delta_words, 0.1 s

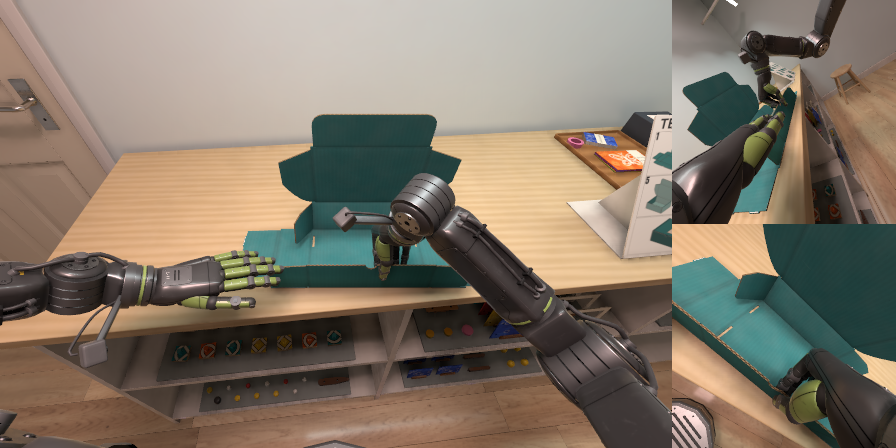R 91 478 337, 1 96 -26, -10 26 96, 0, tips 16 38 124, 21 51 126, 5 51 126, -12 47 120, -27 48 109. L -182 482 261, 34 93 12, -88 36 -32, 30, tips 55 -103 75, 27 -144 97, 5 -154 101, -18 -145 97, -40 -123 85. Base. Head 12 46. Camera 1382, 0 72 70, 100 0 0

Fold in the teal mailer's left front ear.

R down 5 near 2 tipnear 1t503533483i498479490m500498499r501496498l500500500 L right 4 down 6 near 19 ccw 1 tipright 1 close 1t500500500i500500500m500501501r500501500 B500500500 E500500
